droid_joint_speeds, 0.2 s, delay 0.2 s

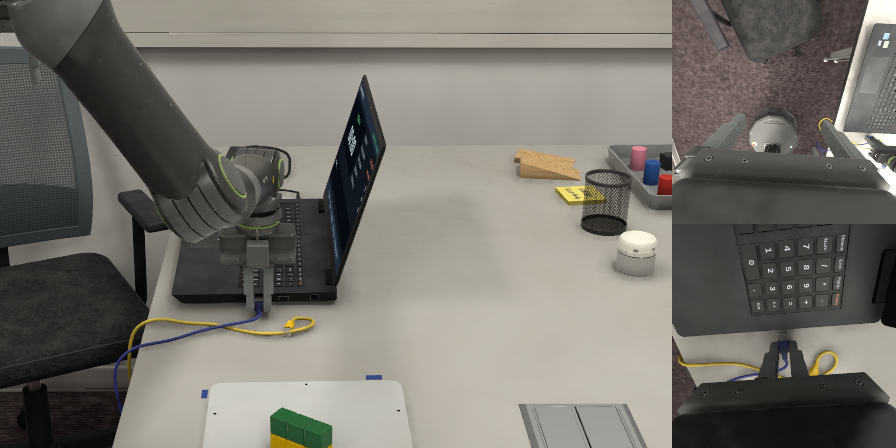R joints 4 31 73 32 -79 -11, 405 -468 22, 0 1 -100, 5 -100 -1, 14. L joints 60 -20 56 -4 -113 27, 604 -53 319, 0 0 -100, 0 -100 0, 110. Torso joints 830. Camera -1109 -566 778, 92 -1 -38, -1 -100 0

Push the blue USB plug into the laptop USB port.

[0.02, 0.00, -0.01, 0.00, -0.01, 0.00, 1.00, 0.00, 0.00, 0.00, 0.00, 0.00, 0.00, 0.00, 0.000]
